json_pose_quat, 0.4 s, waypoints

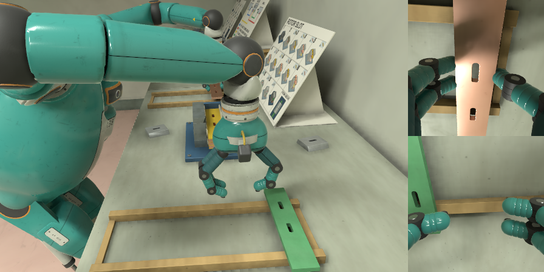R 424 -468 57, 0 0 -100, -99 11 0, 48, tips 0 -33 129, 12 32 131, -12 32 131. L 504 228 45, 0 0 -100, 99 -11 0, 34, tips 0 25 144, 12 -26 146, -12 -26 146. Base. Camera 305 -941 401, 11 90 -43, 99 -15 -5
{"right": {"position": [0.424, -0.468, 0.057], "rotation": [0.002, 0.668, -0.744, -0.001], "gripper": 0.048, "thumb": [0.000, -0.033, 0.129], "index": [0.012, 0.032, 0.131], "middle": [-0.012, 0.032, 0.131]}, "left": {"position": [0.504, 0.228, 0.045], "rotation": [0.002, -0.744, -0.668, -0.001], "gripper": 0.034, "thumb": [0.000, 0.025, 0.144], "index": [0.012, -0.026, 0.146], "middle": [-0.012, -0.026, 0.146]}, "base": [0.000, 0.000, 0.000]}

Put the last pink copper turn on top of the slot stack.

{"right": {"position": [0.423, -0.468, 0.057], "rotation": [0.002, 0.669, -0.744, -0.001]}, "left": {"position": [0.504, 0.227, 0.050], "rotation": [0.002, -0.745, -0.667, -0.001], "gripper": 0.019, "thumb": [0.000, -0.002, 0.134], "index": [0.012, -0.004, 0.139], "middle": [-0.012, -0.004, 0.139]}}
